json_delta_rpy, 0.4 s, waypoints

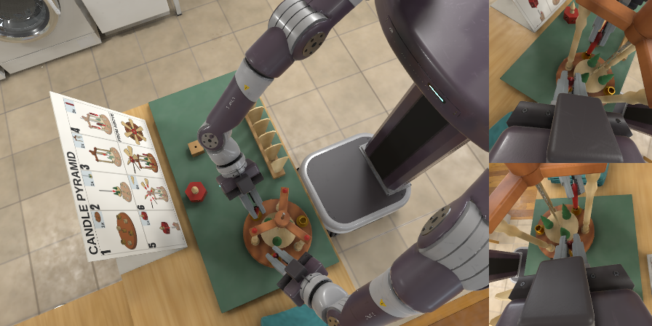R 543 95 117, -13 73 -67, 99 17 0, 13. L 546 213 115, 30 -71 -63, -92 -39 0, 13. Camera 610 260 932, -10 -33 -94, -92 39 -4

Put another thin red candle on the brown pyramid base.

{"right": {"position": {"x": -0.6, "y": -1.8, "z": 0.4}, "rotation": {"roll": 0.0, "pitch": 0.0, "yaw": -0.1}, "grip": 0.00}, "left": {"position": {"x": -0.6, "y": -0.1, "z": 0.0}, "rotation": {"roll": -0.7, "pitch": 0.0, "yaw": 0.3}, "grip": 0.00}}
